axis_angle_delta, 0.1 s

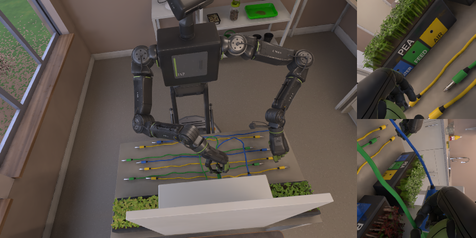R 576 65 210, 65 0 -76, 0 100 1, 0, tips 18 36 107, 19 54 109, 7 44 71, -10 40 63, -21 39 57. L 457 372 59, 1 18 -98, -100 5 0, 12, tips 18 -28 106, 18 -66 108, 6 -44 74, -10 -41 66, -22 -39 60. Base. Camera 830 -43 1035, -56 -4 -83, 7 99 -10

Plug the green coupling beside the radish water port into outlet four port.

right position: 0.1 0.0 0.0; thumb: 0.2 1.7 -1.1; index: 0.4 -1.7 -1.2; middle: 0.0 0.0 -0.3; ring: 0.0 0.0 -0.3; little: 0.1 0.0 -0.3
left position: 0.0 0.0 0.0; gripper: 1.2; thumb: 0.0 0.0 0.0; index: 0.0 0.1 0.0; middle: 0.0 0.0 0.0; little: 0.0 0.0 0.0
base: 0.0 0.0 0.0
